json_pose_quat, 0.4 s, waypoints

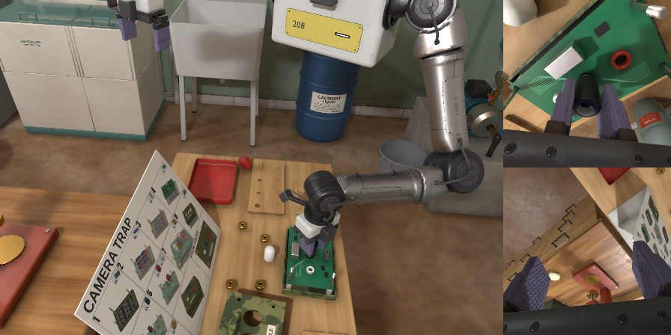R 409 -300 472, 0 0 -100, 0 100 0, 94. L 405 190 76, 0 -1 -100, -92 39 0, 27. Base. Camera 1013 372 803, -67 -40 -63, -55 84 4
{"right": {"position": [0.409, -0.300, 0.472], "rotation": [0.000, 0.000, 1.000, 0.000], "gripper": 0.094}, "left": {"position": [0.405, 0.190, 0.076], "rotation": [0.002, 0.554, -0.833, 0.002], "gripper": 0.027}, "base": [0.000, 0.000, 0.000]}

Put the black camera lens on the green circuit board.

{"left": {"position": [0.405, 0.191, 0.076], "rotation": [0.002, 0.597, -0.802, 0.002], "gripper": 0.019}}
